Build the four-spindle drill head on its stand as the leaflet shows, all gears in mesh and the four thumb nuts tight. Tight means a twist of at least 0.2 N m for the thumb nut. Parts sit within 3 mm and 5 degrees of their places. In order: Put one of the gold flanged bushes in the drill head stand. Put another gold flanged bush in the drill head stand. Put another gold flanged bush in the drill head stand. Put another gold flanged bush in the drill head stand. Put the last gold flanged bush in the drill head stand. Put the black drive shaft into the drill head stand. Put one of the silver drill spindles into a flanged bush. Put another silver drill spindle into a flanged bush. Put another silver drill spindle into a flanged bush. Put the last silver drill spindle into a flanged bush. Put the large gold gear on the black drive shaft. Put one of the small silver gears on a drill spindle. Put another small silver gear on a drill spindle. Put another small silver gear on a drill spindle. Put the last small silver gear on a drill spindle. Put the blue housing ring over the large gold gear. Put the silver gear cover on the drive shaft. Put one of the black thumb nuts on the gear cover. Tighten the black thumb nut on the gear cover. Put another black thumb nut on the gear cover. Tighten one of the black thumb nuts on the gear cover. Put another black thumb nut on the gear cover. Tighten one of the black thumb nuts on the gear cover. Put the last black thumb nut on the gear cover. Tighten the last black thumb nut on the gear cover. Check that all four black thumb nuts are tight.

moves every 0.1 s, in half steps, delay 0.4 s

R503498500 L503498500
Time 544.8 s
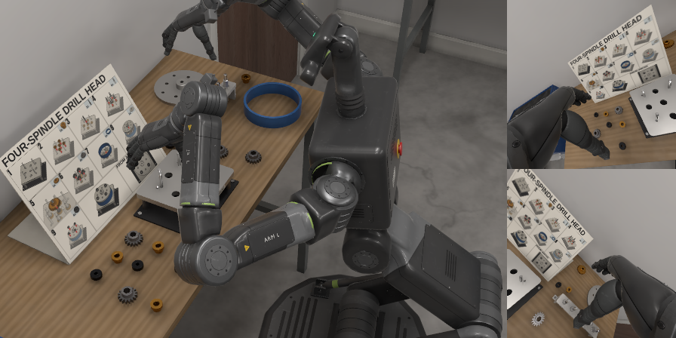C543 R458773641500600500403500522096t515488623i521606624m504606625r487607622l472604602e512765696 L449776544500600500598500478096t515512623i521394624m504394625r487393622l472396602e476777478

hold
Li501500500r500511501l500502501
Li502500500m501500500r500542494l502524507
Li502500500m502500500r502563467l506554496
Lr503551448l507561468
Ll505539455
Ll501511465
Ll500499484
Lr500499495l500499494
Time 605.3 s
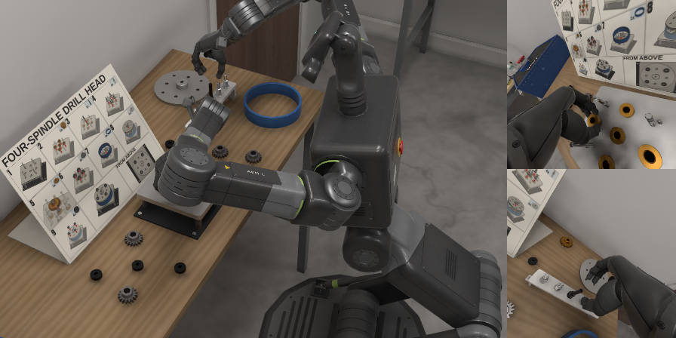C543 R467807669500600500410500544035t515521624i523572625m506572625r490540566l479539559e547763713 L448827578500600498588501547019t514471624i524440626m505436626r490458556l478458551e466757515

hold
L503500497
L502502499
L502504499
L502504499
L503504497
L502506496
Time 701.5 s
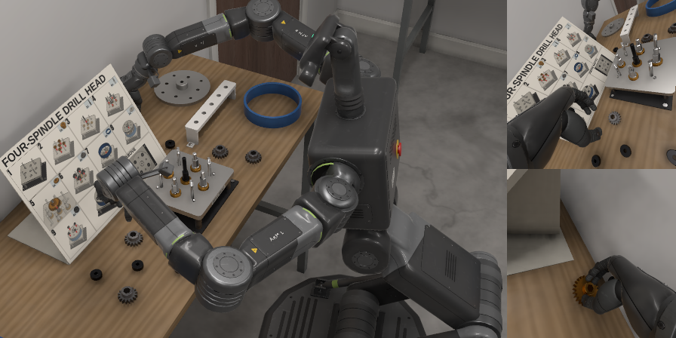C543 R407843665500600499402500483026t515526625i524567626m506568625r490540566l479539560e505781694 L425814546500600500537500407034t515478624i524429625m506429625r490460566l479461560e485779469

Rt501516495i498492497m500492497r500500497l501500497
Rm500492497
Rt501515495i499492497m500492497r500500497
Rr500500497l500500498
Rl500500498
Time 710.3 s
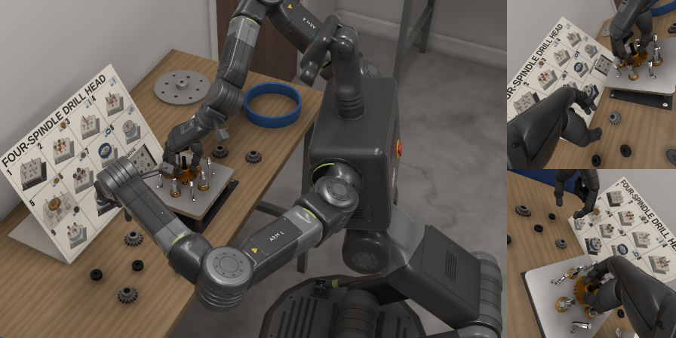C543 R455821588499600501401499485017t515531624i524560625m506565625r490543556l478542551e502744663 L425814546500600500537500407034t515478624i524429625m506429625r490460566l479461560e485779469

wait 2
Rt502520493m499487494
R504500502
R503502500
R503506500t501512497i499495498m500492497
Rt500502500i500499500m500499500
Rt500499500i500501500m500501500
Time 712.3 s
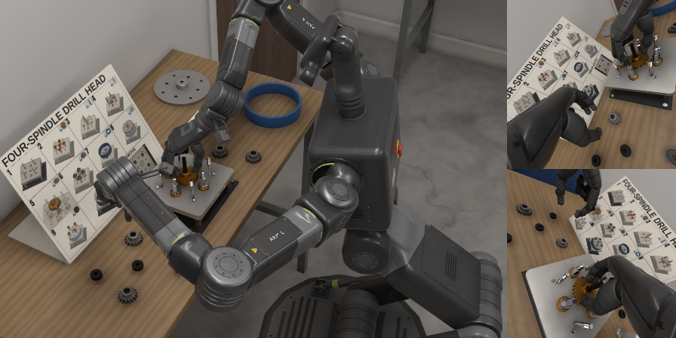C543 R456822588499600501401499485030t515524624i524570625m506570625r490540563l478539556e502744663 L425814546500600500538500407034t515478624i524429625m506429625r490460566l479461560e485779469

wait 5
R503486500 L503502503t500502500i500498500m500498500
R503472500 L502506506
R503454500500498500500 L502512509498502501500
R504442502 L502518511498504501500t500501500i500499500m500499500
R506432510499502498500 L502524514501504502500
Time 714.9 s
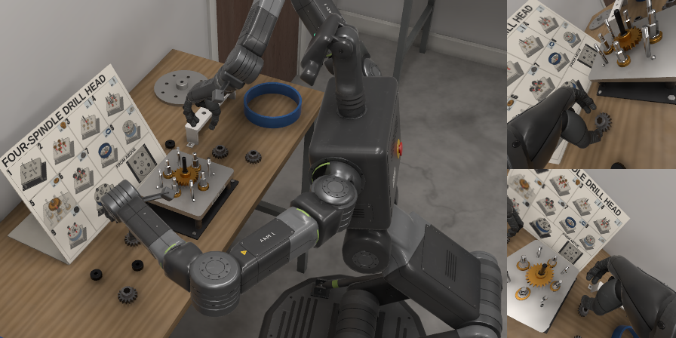C543 R466805613500600500409500542031t515524624i523570625m506570625r490541566l479539559e520731672 L424838554500600500530500405040t515480624i524426625m507426626r490460566l479461560e480787472

R517556535500534500500t500497500i500503500m500503500
R515566532500534500500
R515572529500532500500t500498500i500502500m500502500
R512578524500524500500
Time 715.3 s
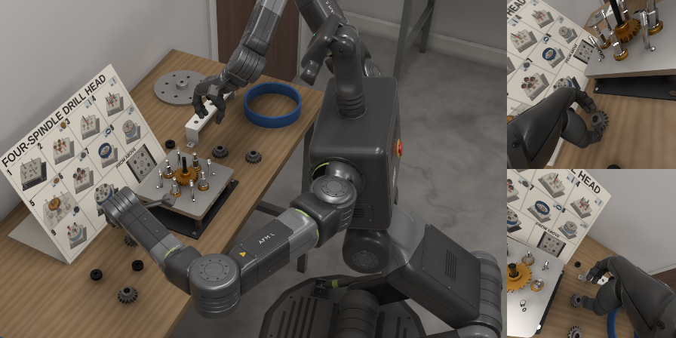C543 R470808622500600500421500562032t515523624i523570625m506570625r490541566l479539559e522731674 L424843554500600500530500405040t515480624i524426625m507426626r490460566l479461560e480789472

R513580518500516500500
R509578511500510500500
R505566506
R504548502
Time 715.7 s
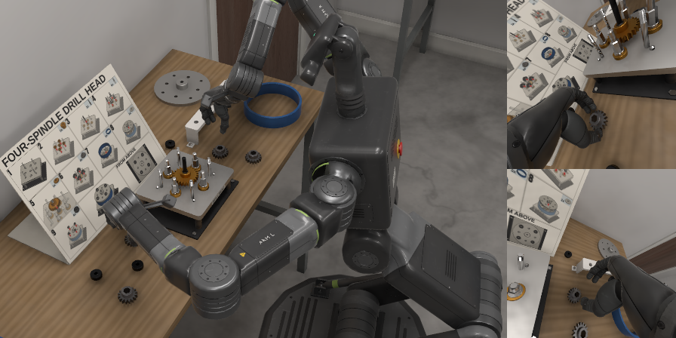C543 R473822629500600500438500579038t515521624i524573625m507573625r490541566l479539559e516734672 L424843554500600500530500405040t515480624i524426625m507426626r490460566l479461560e480789472

R504534502
R503516500
hold
hold
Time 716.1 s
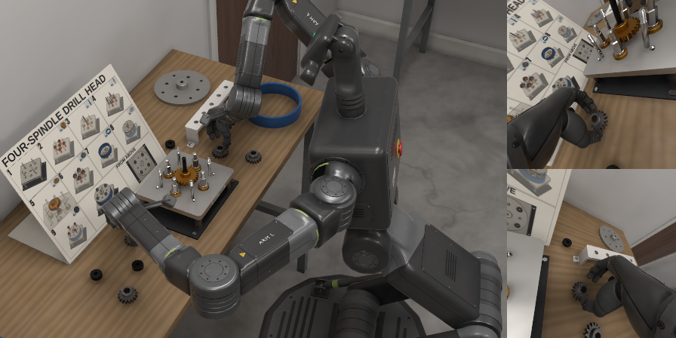C543 R474838632500600500445500584039t515520624i524574625m507574625r490541566l479539559e507742670 L424843554500600500530500405040t515480624i524426625m507426626r490460566l479461560e480789472

hold
L501498502
hold
hold
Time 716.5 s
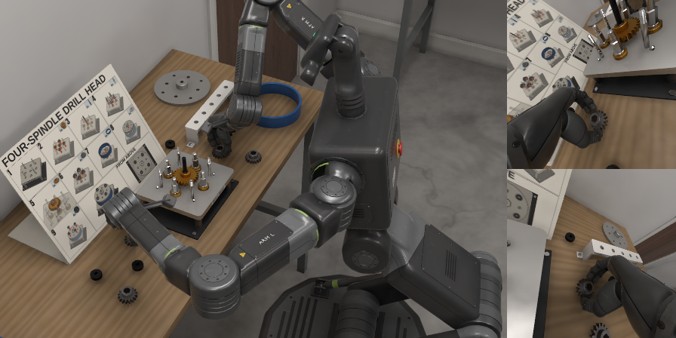C543 R475843631500600500445500584039t515520624i524574625m507574625r490541566l479539559e504745669 L424843554500600500530500405040t515480624i524426625m507426626r490460566l479461560e480789472

hold
R500496503
R498494501 L503500503
R498494501
R501496502
hold
Rt500503500i500498500m500497500 Lt500497500i500502500m500503500
Rt500505500i500495500m500495500 Lt500495500i500505500m500506500
Rm500495500
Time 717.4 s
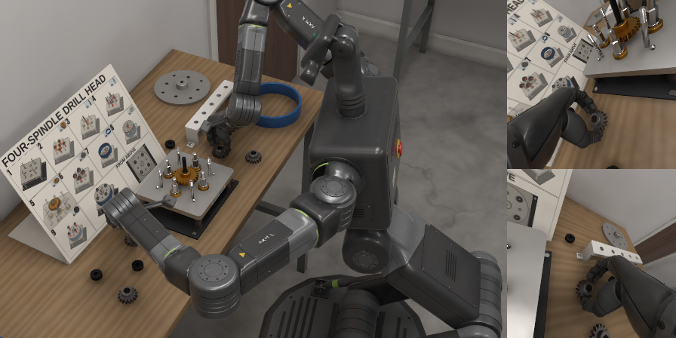C543 R474842632500600500445500584039t515520624i524574625m507574625r490541566l479539559e504745669 L424843554500600500530500405040t515480624i524426625m507426626r490460566l479461560e480789472

Rt500504500i500495500m500495500 Lt500496500i500505500m500506500
Rt500504500i500495500m500495500 Lt500496500i500505500m500506500
Ri500495500m500495500 Lt500496500i500505500m500506500
Rt500504500i500495500m500495500 Lt500496500i500505500m500506500
Rt500504500i500495500m500500499 Lt500496500i500505500m500506500
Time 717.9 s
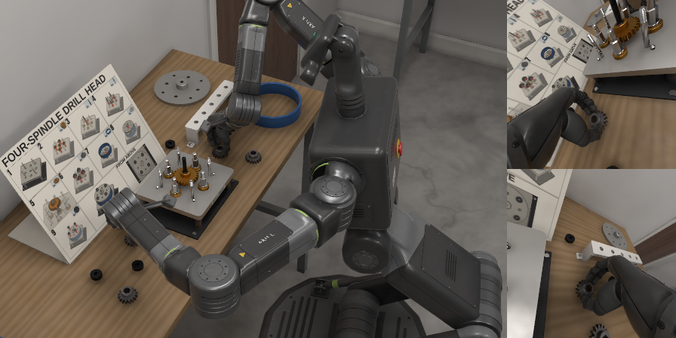C543 R474842632500600500445500584031t515524624i524570625m507570625r490541566l479539559e504745669 L424843554500600500530500405031t515476624i524430625m507430626r490460566l479461560e480789472

Rt500499500i500495500m500501500 Lt500497499i500502499m500502499
Rt501506498i500497499m500496498 Lt501489497i499504498m499504497r500500498l500500498
Rt501512497i499495498m499492498r500500497l501500497 Lt502482495i498506498m499507496r500500497l501500497
Rt501510498i499498499m500495499 Lt502481494i498508498m499508496
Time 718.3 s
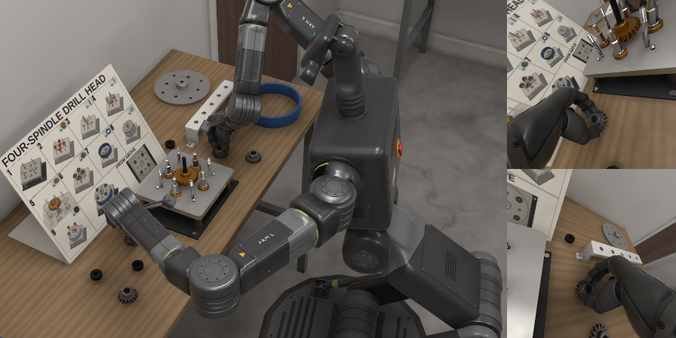C543 R474842632500600500445500584021t515528624i524564626m507564626r490541566l479539559e504745669 L424843554500600500530500405022t515473625i524436626m507437626r490460566l479461560e480789472

Rt501510498i499496499m500495499r500500497 Li499509498m500509497r500500497l501499497
Rt501512497i499495498r500500497l501500498 Li499510497r500500497
Ri499494498m499494498l501500498 Lt501483495l500500498
Rr500500497l500500498 Lm500509496r500500497l500500498
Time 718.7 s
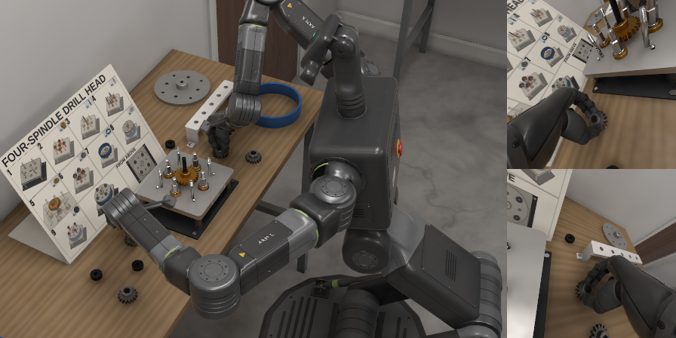C543 R474842632500600500445500584019t515529624i524562625m506563625r490541564l479539558e504745669 L424843554500600500530500405019t515471624i523436625m506438625r490460563l479461557e480789472

Rr500500497l500500498
Rl500500498 L503496500r500499497l500499498
R501494502r500501497l500501498 L503486500
R501488502 L504470502e502484499
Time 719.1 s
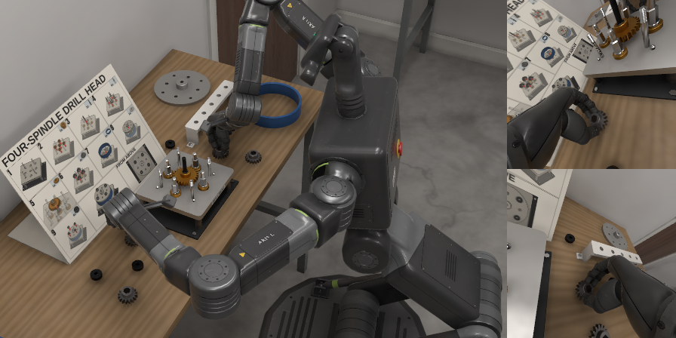C543 R474842632500600500445500584019t515529624i524563625m506563625r490540561l480539555e504744669 L424843554500600500530500405018t515471624i524437625m506438625r490460560l479460555e480789472

R501480502e511486498 L504452502r499499499l500499498
R501472502 L504436502
R501464502r500501499l500501499 L507418502
R503462503t500514496i499494498m500493497 L510408502r500499499
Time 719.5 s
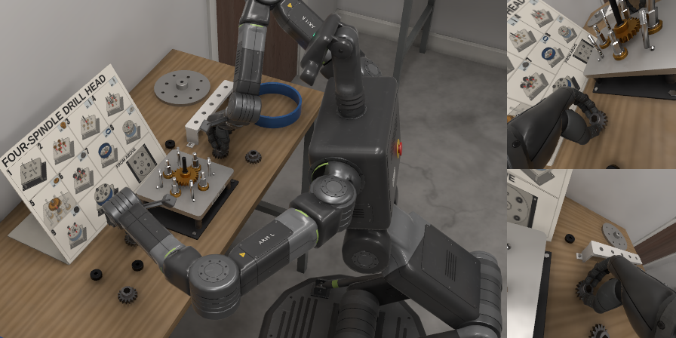C543 R474842632500600500445500584019t515529624i524563625m506563625r490541558l479540552e505744669 L424842554500600500530500405018t515471624i524437625m507439625r490459557l479459552e480789472

R503462503t501516495i499493498m500492497l500501499 L509406508
R504462505t501518494i499492497m500491496r499501499 L512410516e495464512
R502462506l500501500 L524426540500496500500
R507464508t501507498i499496499m500496499 L538442562498492501500
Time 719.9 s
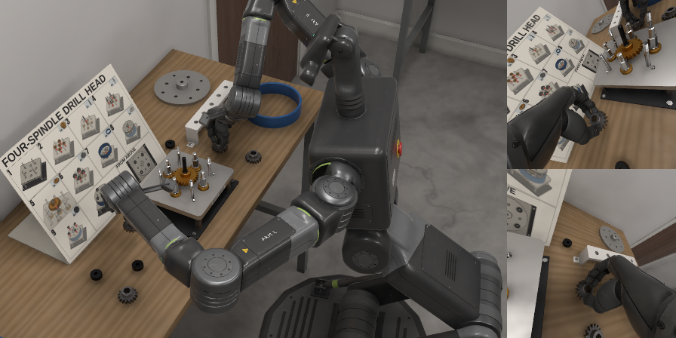C543 R474836632500600500445500584019t515529624i524563625m506563625r490542557l478541551e508741670 L425828554500600500530500405018t515471624i524437625m507439625r490458557l478458551e481784472

R506466510i500498500 L544458576498488501500
R500506500t499490505i501503503m501502504r500498510l501497509 L491506484500502500500
Rt499492504i501502502m501501503 L474524451
Rt499495504i501500502m501499502
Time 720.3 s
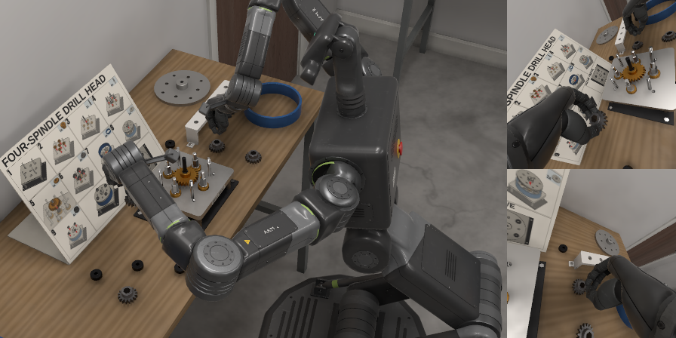C543 R474828632500600500445500584000t516545619i523556623m506555622r490543556l478542551e513737672 L429812559500600500532500405018t515471624i524437625m507439625r490458556l478458551e480777474

Rt500501501i500496500m500495500
Rt500504501i500495500
Rt500505500i500494500
Rt500505498i500497499m500498499
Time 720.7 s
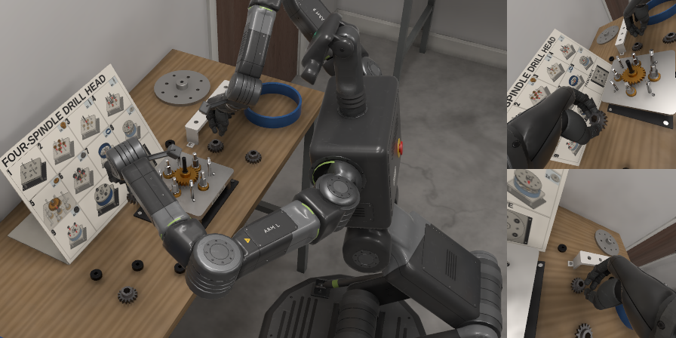C543 R474829632500600500445500584004t515538623i523558625m506556625r490540565l479539559e513738673 L428812559500600500532500405018t515471624i524437625m507439625r490458556l478458551e480777474

Rt501512495i498494497m499493497r500500498l500500498
Rt502518492i498491496m499490495r500500497l501500497
Rt502518493i498492497
Rt502516494m499492496r500500498 L503496503
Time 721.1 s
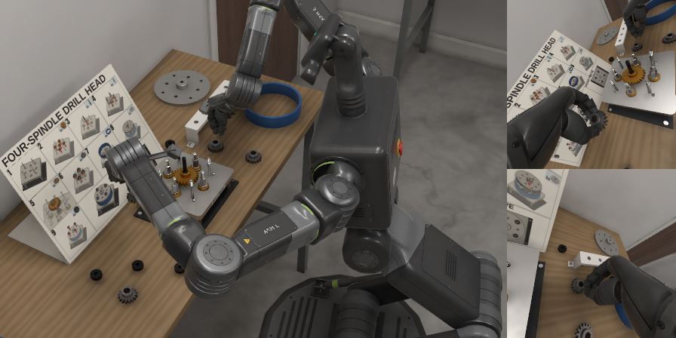C543 R474828633500600500445500584000t515541625i524552626m506552625r490541566l479539560e513737673 L429812559499600500532500405018t515471624i524437625m507439625r490458556l478458551e480777474

R506496500500504500500t501510496i498496498m499496497r501500500 L505492506
R510494499500510500500t500500499i500501500m500502500r500500502l500500501 L509490511500498500500e500490503
R514492498500516500500t500492501i501507501m501509501r500500502l500500502 L513484518e498486504
R519490497500522500500t500494501i500504500m500506501r500500502 L515480527503496500500e495486510
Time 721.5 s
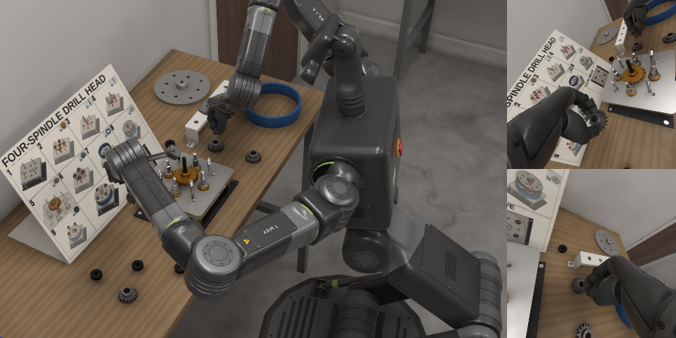C543 R474828632500600500445500584000t515544623i524550625m507549625r490541563l479539557e513737673 L428812559500600500532500405018t515471624i524437625m507439625r490458556l478458551e480777474

R523490496500528500500t500490501i500509500m500509500r500500502 L516478534503494500500
R524486495501532502500t500496501i500503500m500503500l500500501 L518474540503494500500
R527490495500532500500t500492500i500508500m500507500 L522480541500494500500
R527492498500532500500t500497500i500503500m500503500e499490480 L522480544500496500500
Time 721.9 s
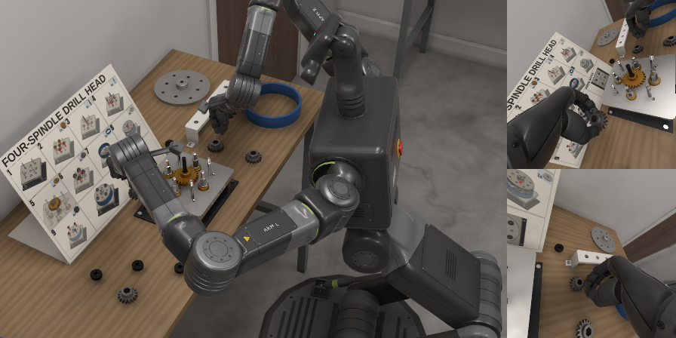C543 R476828632500600500452500588000t515540624i524554625m506555625r490541564l479539558e513737671 L430810561500600500533500406018t515471624i524437625m507439625r490458556l478458551e480776475

R527496498500534500500t500492500i500508500m500507500e497490481 L519486547
R529502496500534500500t500498500i500502500m500502500e493498482 L519492547
R532506494499532498500t500493500i500506500m500506500e483514496 L518496545
R532508494499532498500t500497500i500502500m500502500e479522503 L517496544
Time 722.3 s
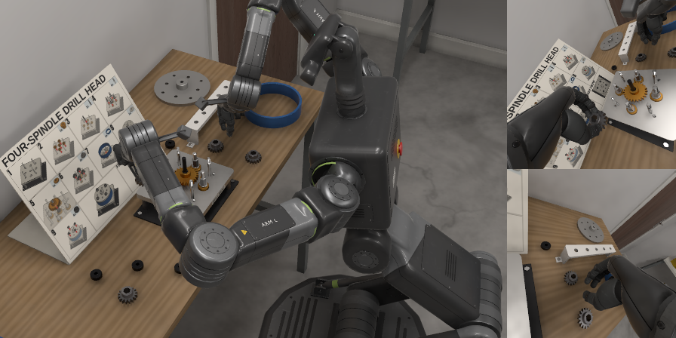C543 R481826631500600500473500596014t515532624i524562625m506562625r490540566l479539559e512735667 L434806569500600501537501407018t515471624i524437625m507439625r490458556l478458551e478773478

R530510495500534500500t500495500i500505500m500505500e480518499 L518496545
R530512492500532500500t500498500i500502500m500502500 L519498547
R530510492500532500500t500496500i500504500m500504500 L519496547
R529512494500532500500e484516500 L518498545
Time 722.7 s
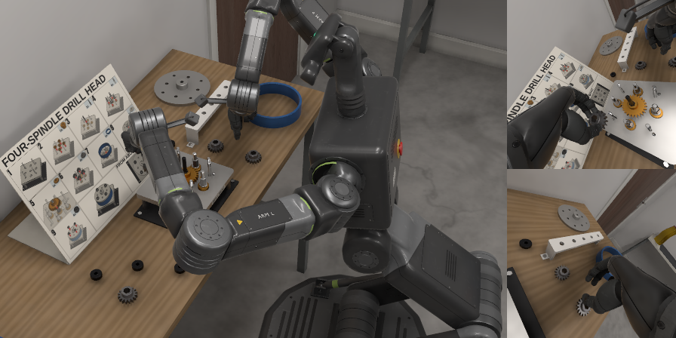C543 R486826630500600500497500600026t515526624i524567625m506567625r490541566l479539559e511735664 L437805579500600501537501407018t515471624i524437625m507439625r490458556l478458551e474770484

R527520495500530500500t500496500i500503500m500503500e480524504 L518506542t500482495m499508497
R523528496499526498500m500502500e474536509 L516516537
R516544500e467548510 L510524521
R508554501500506500500e462558511 L505526509
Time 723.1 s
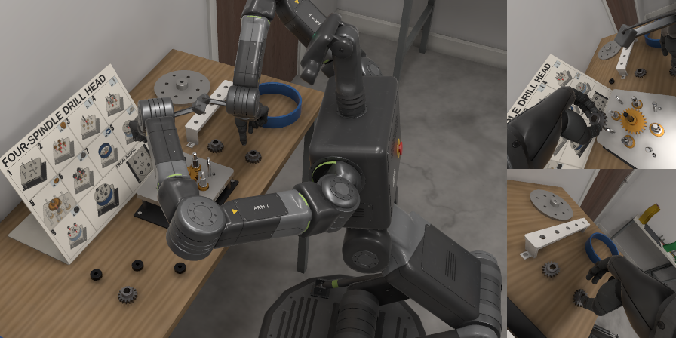C543 R492829628500600500521500598033t515523624i524571625m506571625r490541566l479539559e507737663 L440805588500600501537501407018t515471624i524437625m507439625r490458556l478458551e471767490

R506546500e468554509 L503522500
R504530499e478540508 L504514499
R504514499 L504504499
R503504500 L503500500
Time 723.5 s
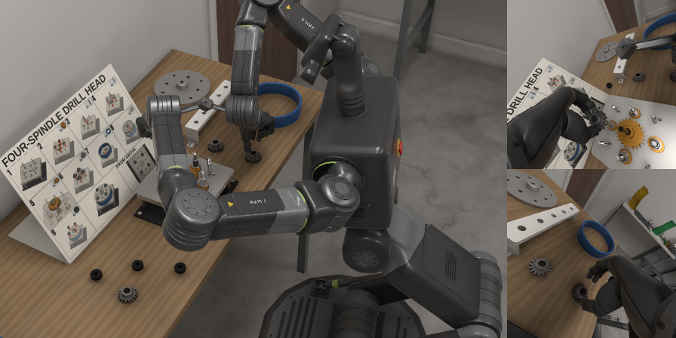C543 R496837627500600500535500594039t515520624i524573625m506574625r490541566l479539559e502745664 L442809594500600501537501407018t514471624i524437625m506438626r490458556l478458551e469767495

hold
hold
hold
hold
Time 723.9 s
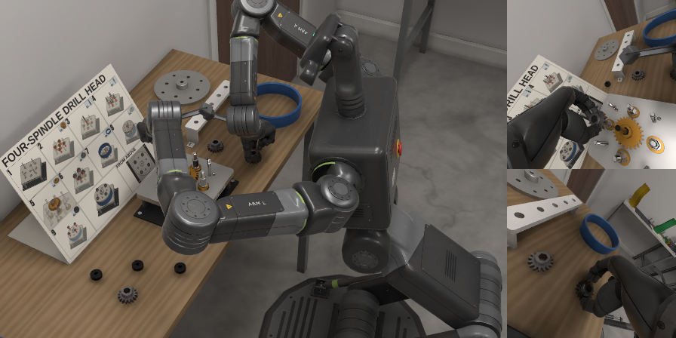C543 R496843627500600500536500593039t515520624i524573625m506574625r490541566l479539559e497753665 L443812594500600501537501407018t514471624i524437625m506438626r490458556l478458551e468769494

R502498499
hold
hold
R501500502
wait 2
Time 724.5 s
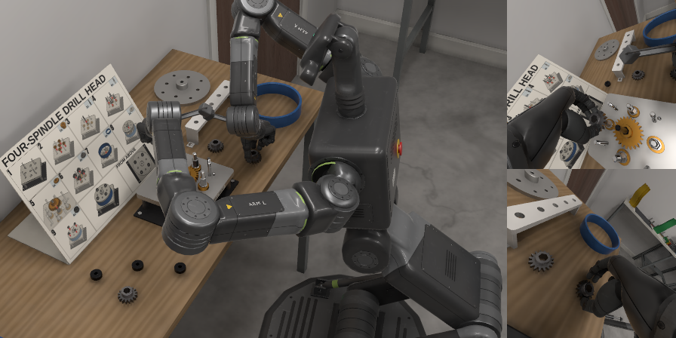C543 R496843627500600500536500593039t515520624i524573625m506574625r490541566l479539559e497753665 L443812594500600501537501407018t514471624i524437625m506438626r490458556l478458551e468769494

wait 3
L504498502500498500500
L503500503500496500500
L503502503501496502500
L504502502501496502500
L504504502e501494502
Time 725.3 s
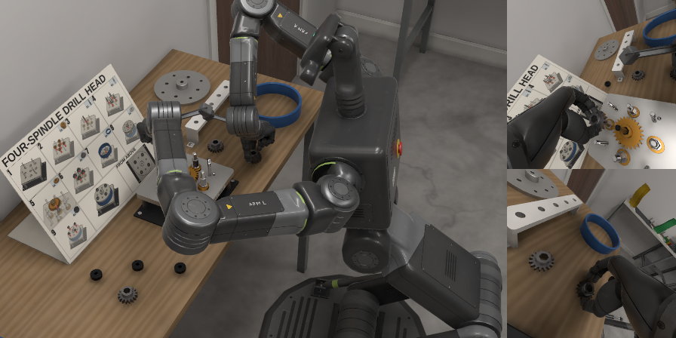C543 R496843627500600500536500593039t515520624i524573625m506574625r490541566l479539559e497753665 L443812594500600501537501407018t514471624i524437625m506438626r490458556l478458551e468769494

L504506502
L504506502t502483495i498510497
L503510500
L500508500
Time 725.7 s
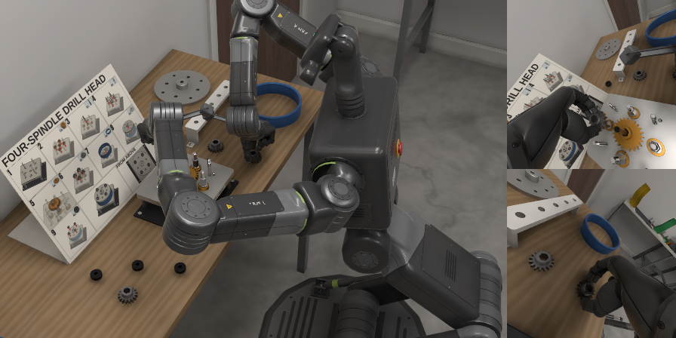C543 R496843627500600500536500593039t515520624i524573625m506574625r490541566l479539559e497753665 L443813594499600502540502408018t514471624i524437625m506438626r490458556l478458551e468769494

L501510502
L504508502
L504508502
L503508500
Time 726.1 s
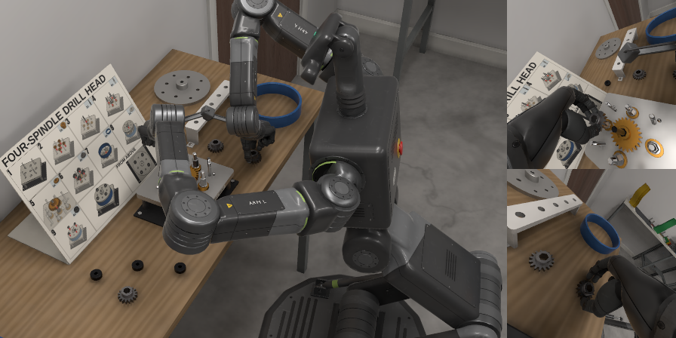C543 R496843627500600500536500593039t515520624i524573625m506574625r490541566l479539559e497753665 L443815595499600502540502408018t514471624i524437625m506438626r490458556l478458551e469768494

L502508499
L503506500
L504504502
L504504502
